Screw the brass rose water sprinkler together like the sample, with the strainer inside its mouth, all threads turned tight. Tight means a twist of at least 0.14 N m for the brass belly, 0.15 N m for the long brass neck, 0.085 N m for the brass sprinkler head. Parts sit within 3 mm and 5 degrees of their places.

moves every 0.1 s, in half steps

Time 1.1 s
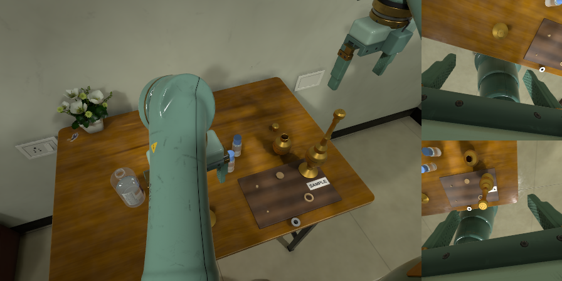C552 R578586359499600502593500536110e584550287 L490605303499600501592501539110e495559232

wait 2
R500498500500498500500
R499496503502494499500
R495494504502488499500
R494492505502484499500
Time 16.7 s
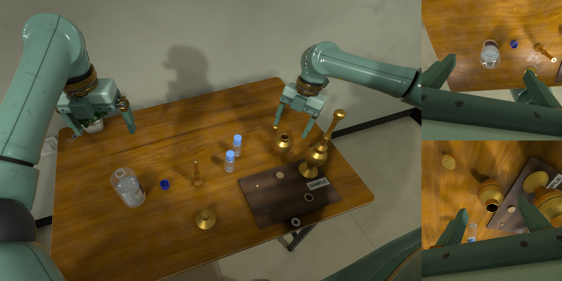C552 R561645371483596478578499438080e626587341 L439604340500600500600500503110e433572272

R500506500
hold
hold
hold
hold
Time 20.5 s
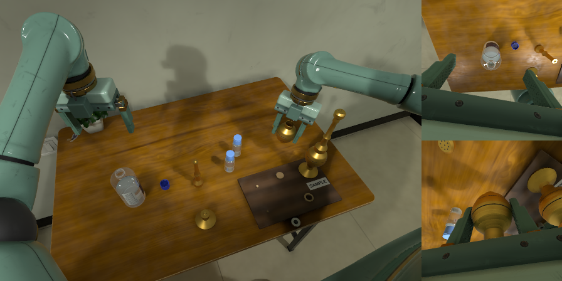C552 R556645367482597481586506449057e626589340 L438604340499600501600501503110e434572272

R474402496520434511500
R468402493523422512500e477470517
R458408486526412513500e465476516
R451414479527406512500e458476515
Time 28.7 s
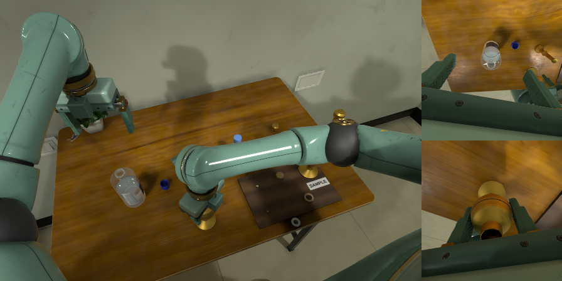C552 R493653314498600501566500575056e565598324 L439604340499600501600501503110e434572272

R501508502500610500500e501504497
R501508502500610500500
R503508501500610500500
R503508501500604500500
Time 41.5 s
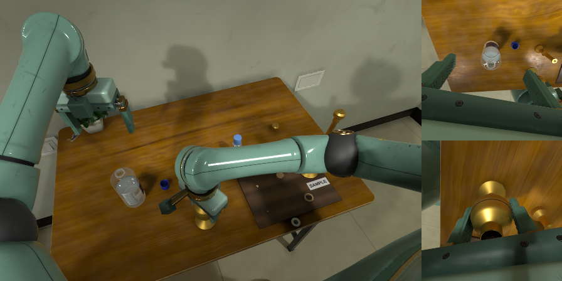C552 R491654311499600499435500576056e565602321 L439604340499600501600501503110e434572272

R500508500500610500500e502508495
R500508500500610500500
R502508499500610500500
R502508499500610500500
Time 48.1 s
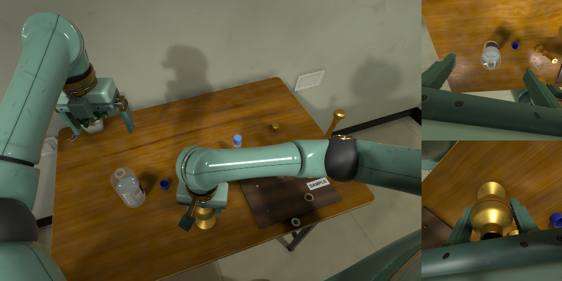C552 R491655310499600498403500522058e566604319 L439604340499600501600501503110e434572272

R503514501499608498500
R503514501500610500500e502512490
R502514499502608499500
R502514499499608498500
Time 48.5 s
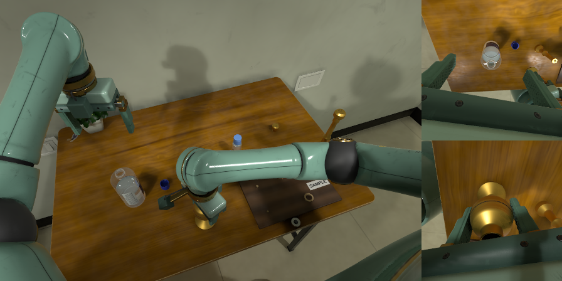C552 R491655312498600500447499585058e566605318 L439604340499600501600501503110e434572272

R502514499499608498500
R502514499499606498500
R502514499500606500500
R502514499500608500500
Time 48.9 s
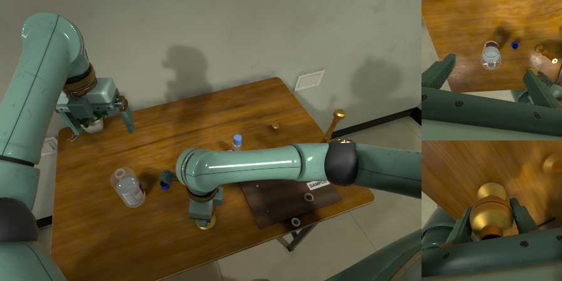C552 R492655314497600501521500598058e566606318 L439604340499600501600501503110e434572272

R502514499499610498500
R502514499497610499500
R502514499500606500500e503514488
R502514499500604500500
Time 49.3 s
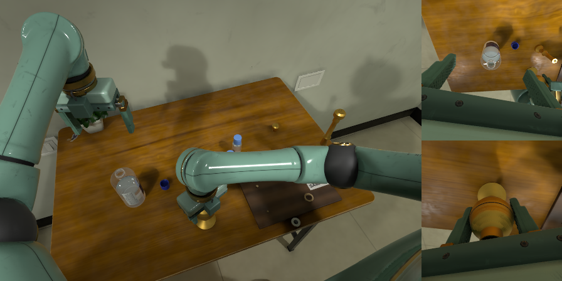C552 R494656314499600502584500554058e566607317 L439604340499600501600501503110e434572272

R502514499500594500500
R502512499500578500500
R502512499499570498500
R502512499499566498500
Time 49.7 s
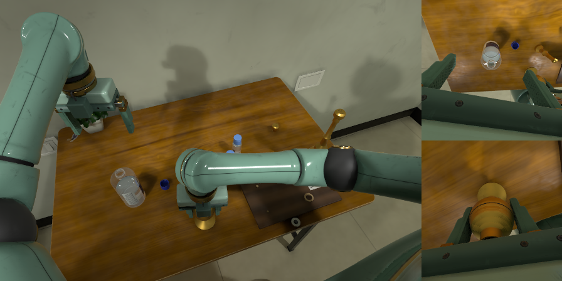C552 R495656314499600502600501507057e566608315 L439604340499600501600501503110e434572272

R502512499500544500500
R504512500500518500500
hold
hold
R504506500
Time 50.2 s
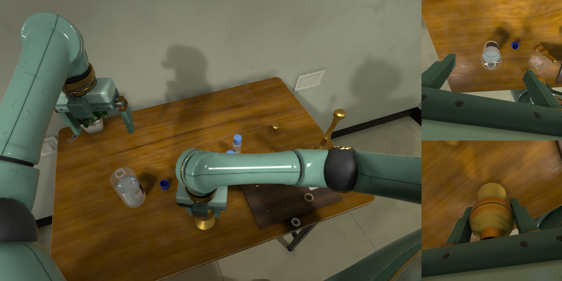C552 R496656313499600502599501488057e566608315 L438604340499600501600501503110e434572272

R504500500499502498514
R504500500499500498511
hold
hold
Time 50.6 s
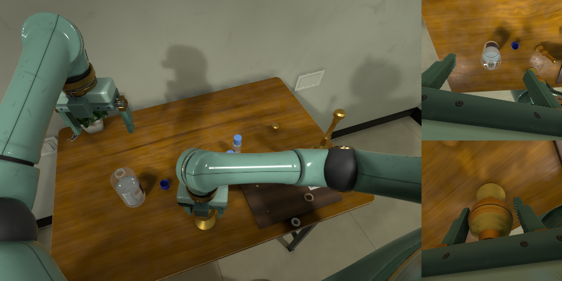C552 R496656313500600502599500488068e566608315 L438604340499600501600501503110e434572272

R500498500500496500500
R500498500500470500500
R499500498500442500500
R500500500500426500500
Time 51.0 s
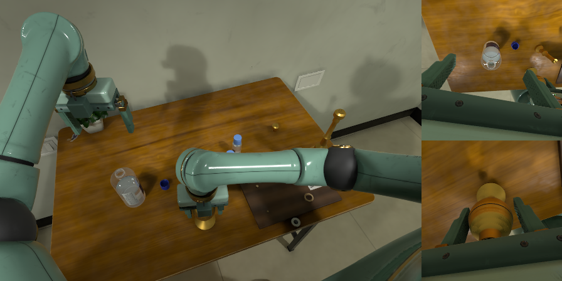C552 R496656314500600502600500509068e566608316 L438604340499600501600501503110e434572272

R500500500500430500500
R502500499500456500500
R502500499500484500500
hold
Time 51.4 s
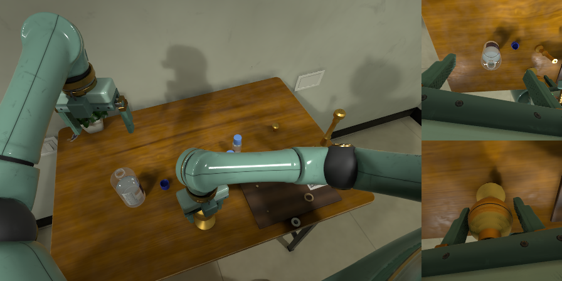C552 R495656314499600501591500542068e566607316 L438604340499600501600501503110e434572272

R500500500500500500460
R500500500500500500460
R499498498500500500460
R501498497500500500490
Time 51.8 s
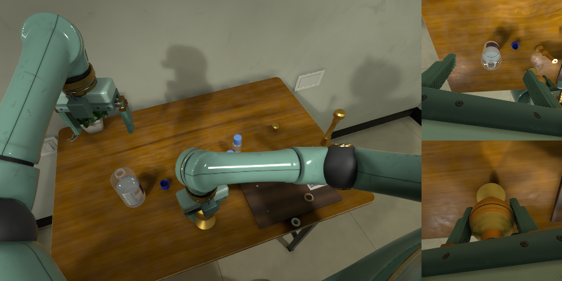C552 R495656314500600501591500542057e566607316 L438604340499600501600501503110e434572272

R501502497501500502490
R500514500501500502490
R501528502500504500500
R504528500499524498500
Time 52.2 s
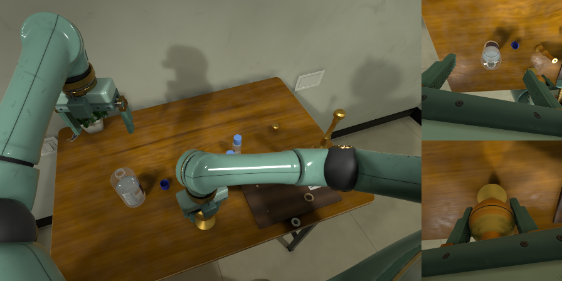C552 R494658314499600502592501540057e566607316 L439604339499600501600501503110e434572272

R504522500499544498500
R504516500500554500500
R503512501500552500500
R503512501500534500500
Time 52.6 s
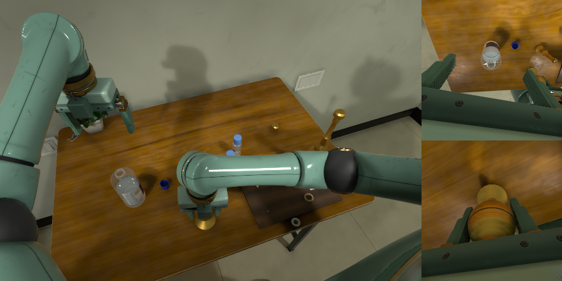C552 R495659314499600502600501506057e566609315 L439604340499600501600501503110e434572272

hold
hold
R504506500
R504500500499502498523
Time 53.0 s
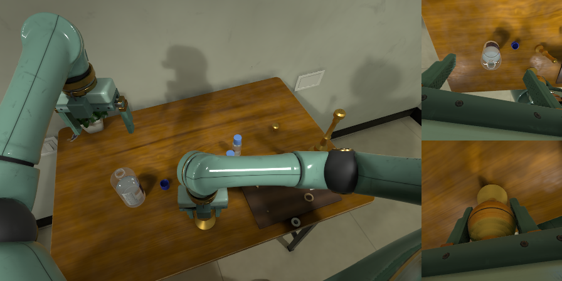C552 R495659314499600502600501504057e566609315 L438604340499600501600501503110e434572272

hold
hold
R500498500
R500494500
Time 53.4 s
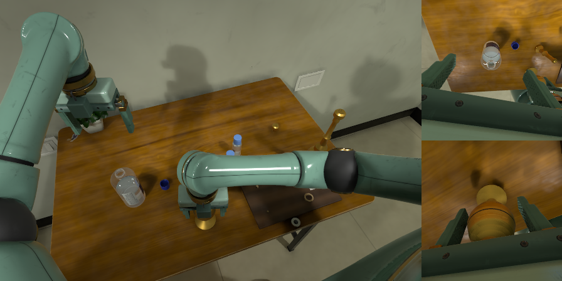C552 R496659314500600502600500504080e566609315 L438604340499600501600501503110e434572272

R500474500
R502450499
R501420497
R501398497
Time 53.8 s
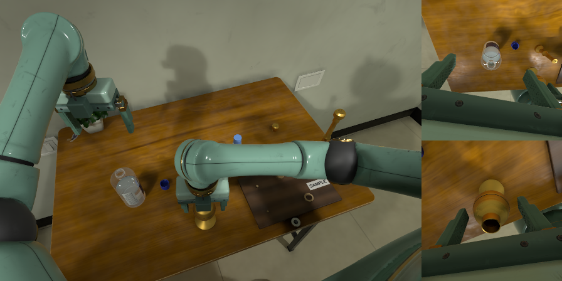C552 R496646314499600502600501503080e565605318 L438604340499600501600501503110e434572272

R507390501e490414564
R517392508499500498462e502392576
R538398525e525388579
R560414534499500498500e548408571
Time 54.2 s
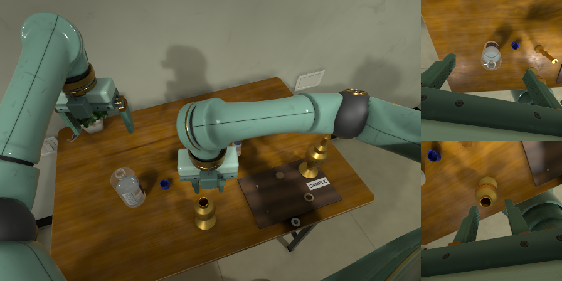C552 R501624317499600502600501504042e566585332 L438604340499600501600501503110e434572272

R585436536e575424567
R601460529
R611488511
R613510492
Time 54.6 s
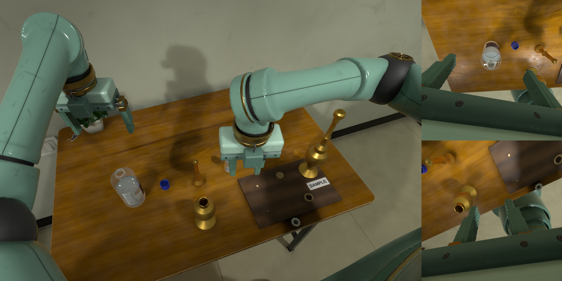C552 R522618321499600503600501504042e584575344 L438604340499600501600501503110e434572272

R608534477e590524514
R598550468e580542503
R587566464e573556491
R578580464e569564482
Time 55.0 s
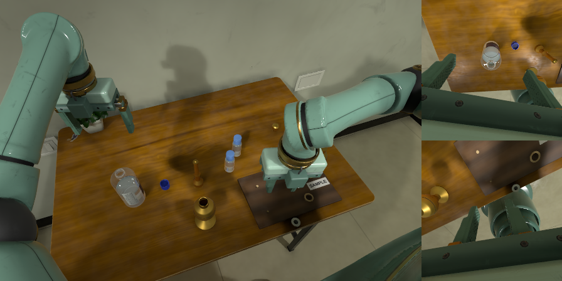C552 R541629315499600502600501504042e602583345 L438604340499600501600501503110e433572272

R568590467e567574469
R559598471e567580458
R547594478e561574455
R540584486
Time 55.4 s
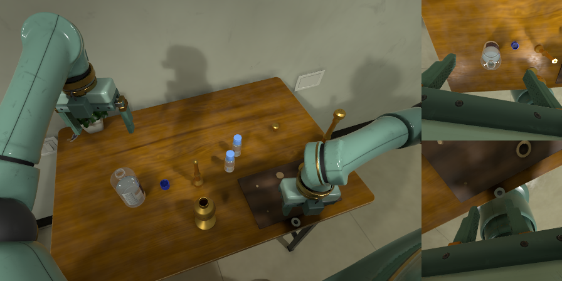C552 R552647310500600502600500504042e616598337 L439604340499600501600501503110e434572272

R529564491
R518544496
R510524498
hold
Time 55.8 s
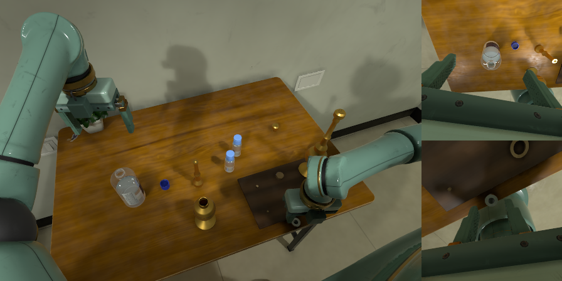C552 R557658309500600502600500504042e622605332 L438604340499600501600501503110e434572272

hold
hold
R498516501
R498532501
R500538500
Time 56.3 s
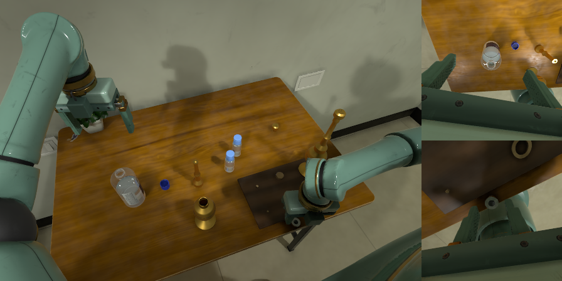C552 R556661310500600502600500504042e623606330 L438604340499600501600501503110e434572272

R500530500501500502500
R501518502
hold
hold
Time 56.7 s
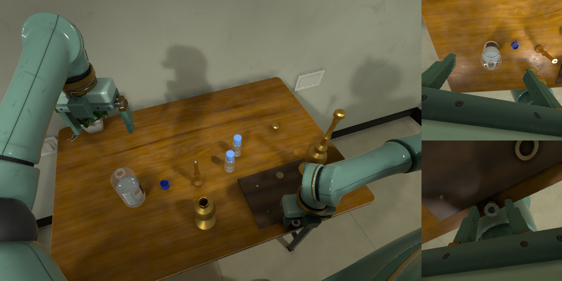C552 R556665310499600502600500504042e624608328 L438604340499600501600501503110e434572272

R500498500500500500478
hold
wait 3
R501500497500500500497
hold
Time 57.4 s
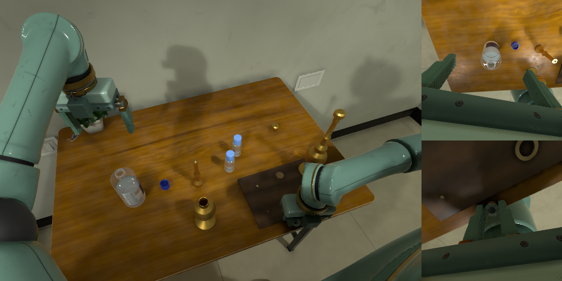C552 R556665310500600502600500504023e624608328 L438604340499600501600501503110e434572272

hold
R500498500
R500494500
R500476500
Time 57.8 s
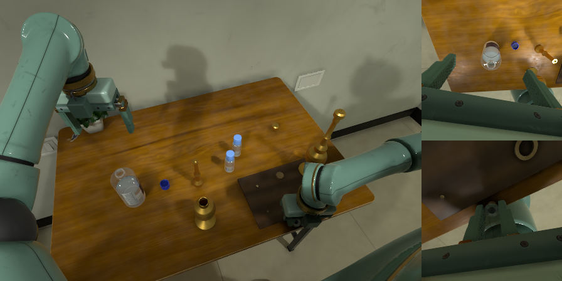C552 R556664310500600502600500504023e624608329 L438604340499600501600501503110e434572272

R496452502
R485426511500498500500
R472410520500496500500e461450544
R452408531500494500500e444444546
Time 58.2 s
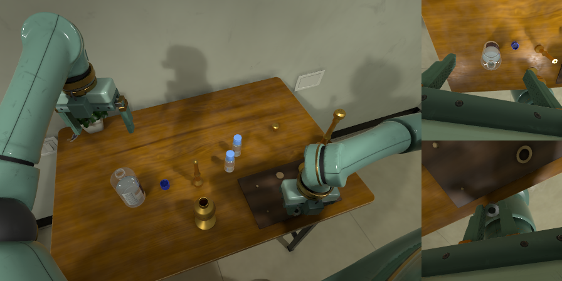C552 R552648313499600502600501506023e619601335 L438604340499600501600501503110e434572272

R436414538500492500500e430442543
R423426538499490498500e419444535
R414436533499490498500e413452522
R407446523500490500500e408460511
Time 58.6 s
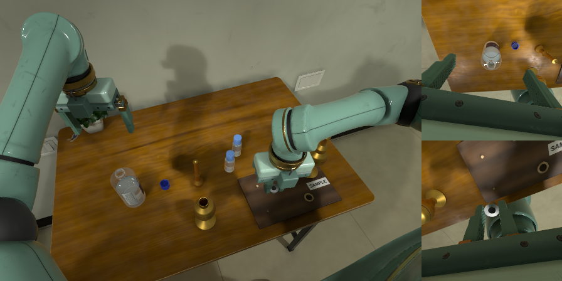C552 R535633321500600502599500512023e603589343 L438604340499600501600501503110e434572272

R401454515501490502500e404466502
R396462504501490502500e401472490
R396468493501490502500e400478478
R394476480501490502500e397484468
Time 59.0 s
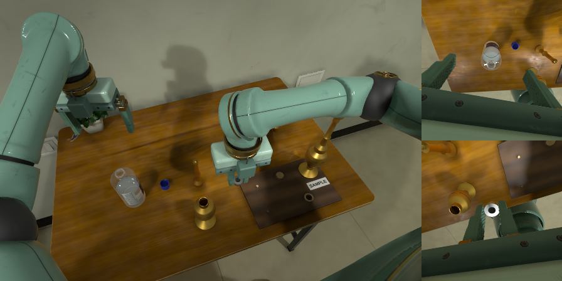C552 R513626321500600501598500520023e582583341 L438604340499600501600501503110e434572272

R399484471501492502500e402490459
R412498466501492502500e418500456
R434512466e440510459
R463526477e469522470
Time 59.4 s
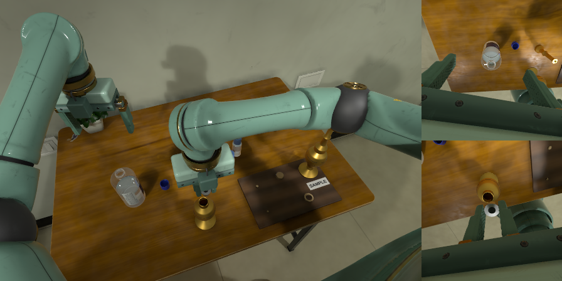C552 R496626314500600501597500524023e564582332 L438604340499600501600501503110e434572272

R486530493e493526484
R498526501
R502516499
R502512499
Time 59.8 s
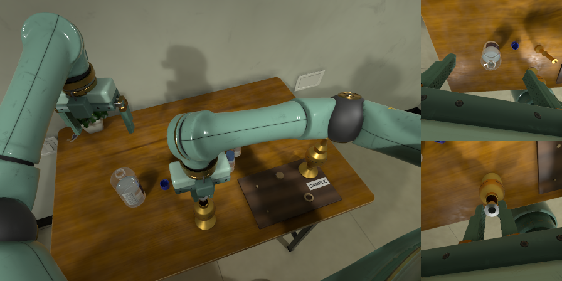C552 R495631314499600501597500524023e563586330 L438604340499600501600501503110e434572272

R500510500
hold
hold
hold
R502502499
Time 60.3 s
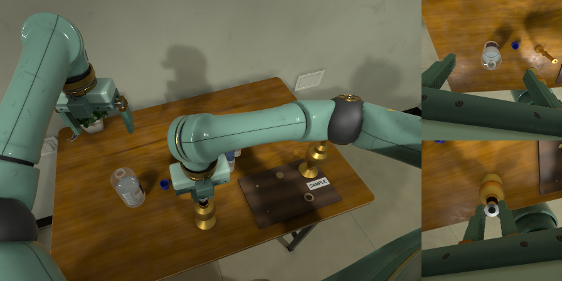C552 R495632314499600502597500524023e563587329 L438604340499600501600501503110e434572272

R502506499
R502510499
R502510499
R502510499
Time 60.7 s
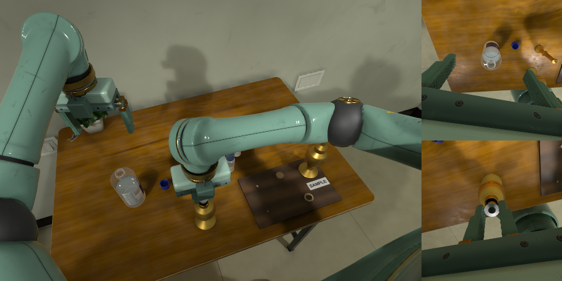C552 R495634314499600502597500524023e564588329 L438604340499600501600501503110e434572272

R502508499
R502510499
R500510500
R500510500
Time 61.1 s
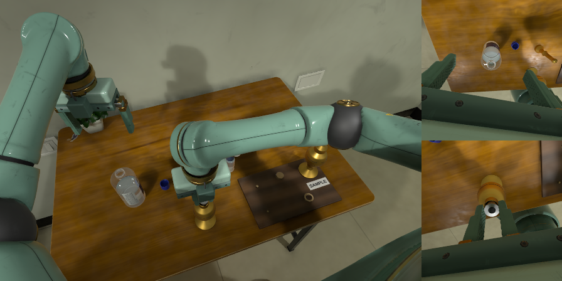C552 R495637314499600502597500524023e564589329 L438604340499600501600501503110e434572272

R499508498502498499500
R501508497
R500508500
R500508500
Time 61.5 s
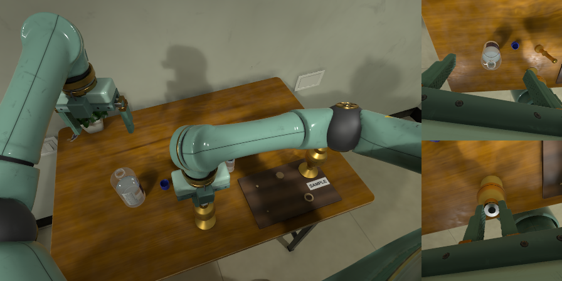C552 R495638314499600502597500525023e564590328 L438604340499600501600501503110e434572272

R502498499
hold
R500500500
hold
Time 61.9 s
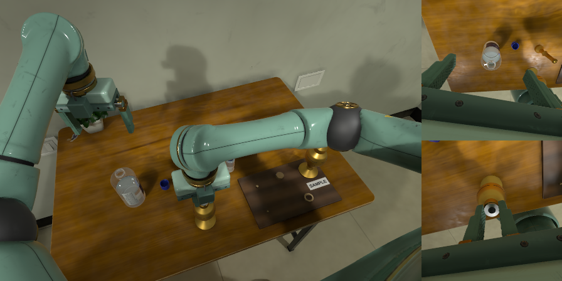C552 R495638314500600502597500525023e564590328 L438604340499600501600501503110e434572272

hold
hold
R500500500500500500520
hold
hold
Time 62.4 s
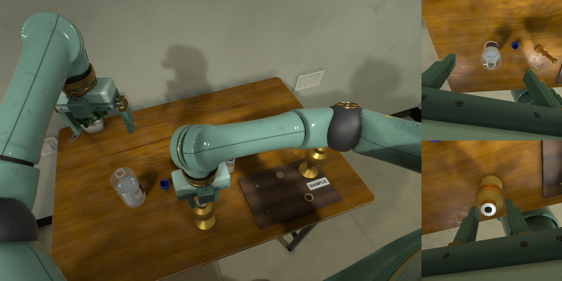C552 R495638314500600502597500525043e564590328 L438604340499600501600501503110e434572272

hold
R500494500
R502478499
R506458504
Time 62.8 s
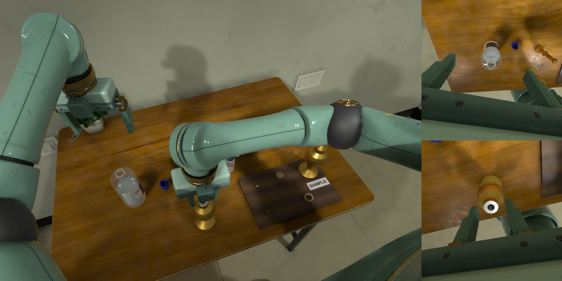C552 R495635314499600502597500525043e564589328 L438604340499600501600501503110e434572272

R523444520500498500504
R538440540
R555450558500496500500e555474543
R567466568500494500500
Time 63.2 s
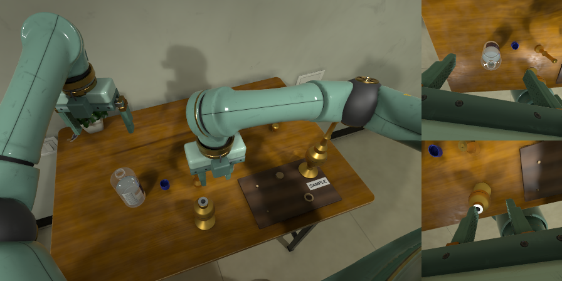C552 R504624324499600503596501527047e571582336 L438604340499600501600501503110e434572272

R574478576499492498500
R575486578499492498500
R578492579499492498503e579506523
R577496577499492498500
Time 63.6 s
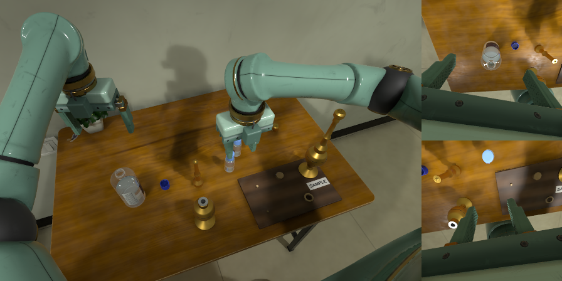C552 R518622338499600502595501532050e587581343 L438604340499600501600501503110e434572272

R577498577500492500494
R576496575500492500500
R575496573501494497500e566506505
R572498575501494497504
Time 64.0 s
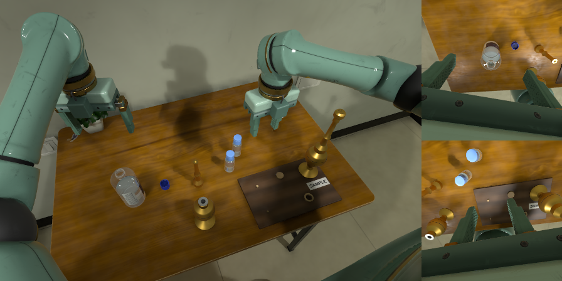C552 R534621354498600502593501537050e603582345 L438604340499600501600501503110e434572272

R567500570502494499500
R562498564500494500500
R546500547
R530500532502496499500
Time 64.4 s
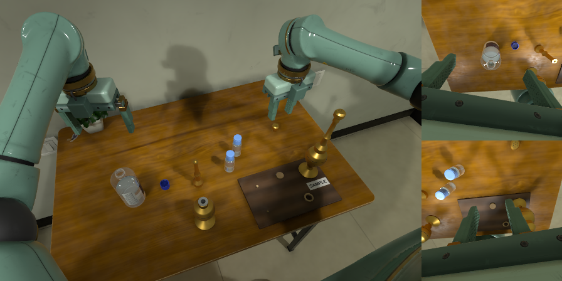C552 R547621369499600501591501541044e613583345 L439604340499600501600501503110e433572272

R516500515502498499500
hold
hold
hold
R499498498
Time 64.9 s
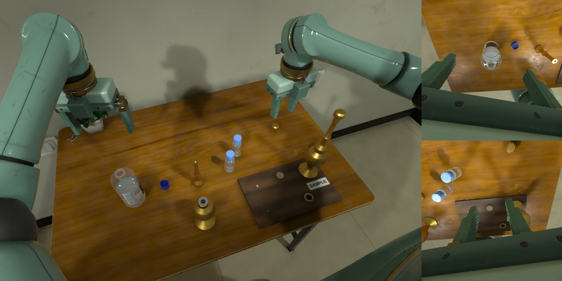C552 R548621370499600502591500542044e614583345 L438604340499600501600501503110e433572272

R499496498e497506503 L502496499e496500502
Re499508507 Le492502502
Re501508513 L499496498e488506503
Re504506518 Le486508504
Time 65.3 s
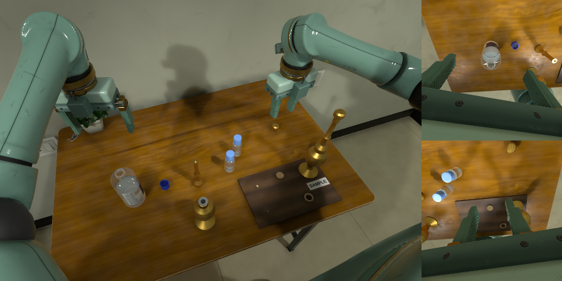C552 R548621370499600502591500542044e614584346 L439604340499600501600501503110e432573272

R502498499e503508521 Le485510505
Re504508522 Le483510506
Re501508522 L500498500e485508505
Re502506519 Le487508506
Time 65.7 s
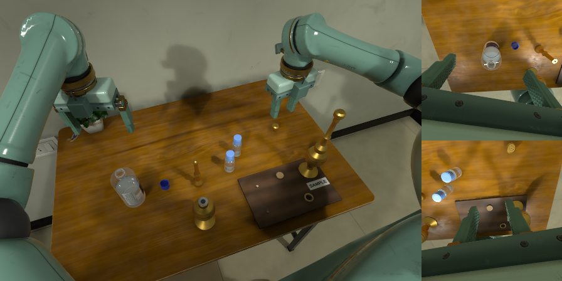C552 R548621370499600502591500542044e615586351 L438604340499600501600501503110e429575274

Re501506517 L502498499e489508505
R501500497e500506515 Le491508504
R500502500e501504511 L500500500
Re500502504 L499500498
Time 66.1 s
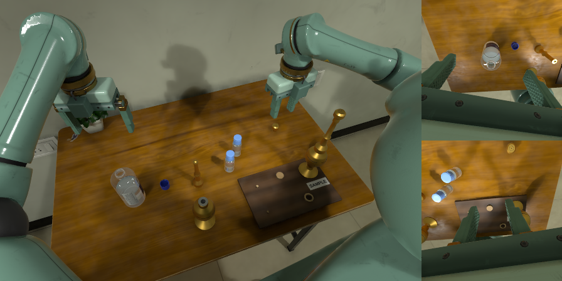C552 R548621370499600502591500542044e615587354 L438604340499600501600501503110e427577275

hold
hold
hold
hold
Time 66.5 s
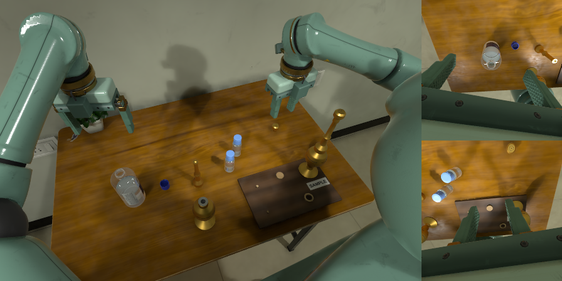C552 R548621370499600502591500542044e615587354 L438604340499600501600501503110e427577275

hold
L521510497500500500460
L545524497500500500460e499500498
L571540496500500500460e501498502
